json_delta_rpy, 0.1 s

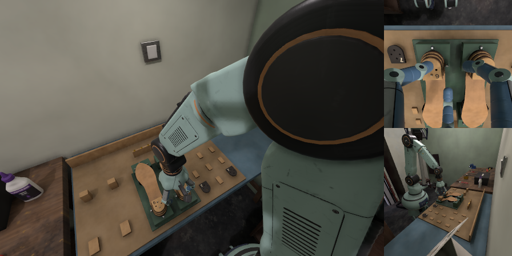R 306 77 109, 0 1 -100, 50 87 1, 55, tips 0 -36 146, 31 17 147, -30 18 146. Base. Camera 43 167 676, 63 -38 -68, -52 -86 0

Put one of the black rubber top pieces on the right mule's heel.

{"arm": {"position": {"x": -1.4, "y": -22.1, "z": 1.4}}}
